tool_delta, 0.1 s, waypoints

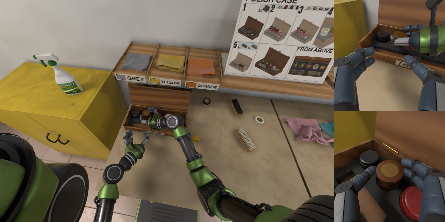R -127 668 478, -51 39 76, 78 -16 60, 48, tips 0 -33 146, 12 31 147, -12 33 147. L -158 641 324, -7 33 94, 100 -1 8, 56, tips 0 37 145, 12 -36 147, -12 -36 147. Base. Camera 1531, 0 80 60, 100 0 0

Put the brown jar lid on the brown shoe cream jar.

R493499503499500501498t500502500i500500500m500498500 L500500500501499500499t500499500i500500500m500500500 B500500500
